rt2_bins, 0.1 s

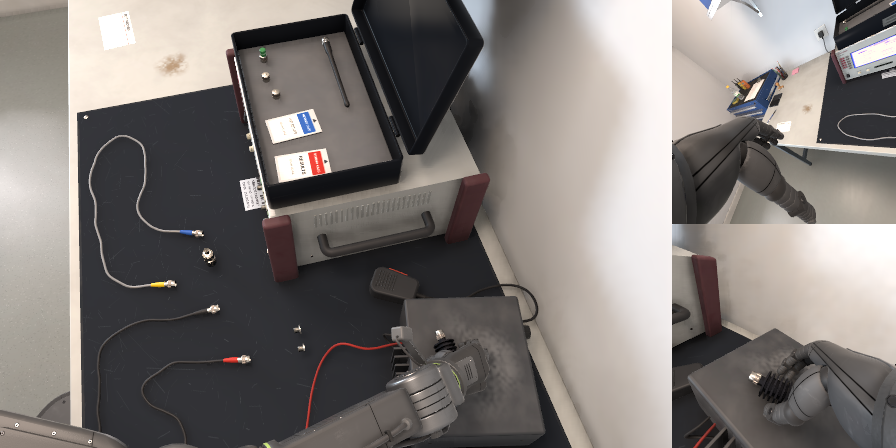R 524 -665 116, 28 30 -91, 73 -68 0, 38, tips 13 14 105, 20 65 105, 5 65 105, -9 34 55, -18 33 50. L 416 297 378, 0 0 -100, -100 0 0, 81, tips 13 10 103, 18 -89 104, 3 -89 105, -11 -90 102, -24 -88 86. Camera 194 -669 969, 44 27 -85, 52 -86 -1

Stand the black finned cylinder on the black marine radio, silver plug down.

0 128 128 128 128 128 128 158 128 129 128 128 127 128 128 126 128 128 128 128 128 128 128 128 128 128 128 128 128 0 128 128 128 128 128 128 128 128 128 128 128 128 128 128 128
